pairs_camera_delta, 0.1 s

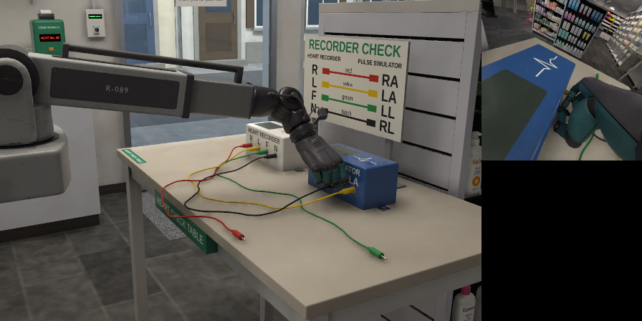R 221 67 1240, 24 90 38, 46 23 -85, 0, tips 16 37 105, 19 58 103, 7 33 70, -8 29 64, -18 31 56. Base. Camera 1270, 0 -96 -27

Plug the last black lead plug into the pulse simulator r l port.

position x=-4 y=-4 z=-3 rotation rx=-0.1 ry=+0.1 rz=+0.5 thumb thumb_x=+0 thumb_y=-1 thumb_z=-1 index index_x=+0 index_y=+0 index_z=+0 middle middle_x=+0 middle_y=+0 middle_z=+0 ring ring_x=-1 ring_y=+1 ring_z=-1 little little_x=+1 little_y=+0 little_z=+0 | base forward=+0 left=+0 turn_left=+0.0
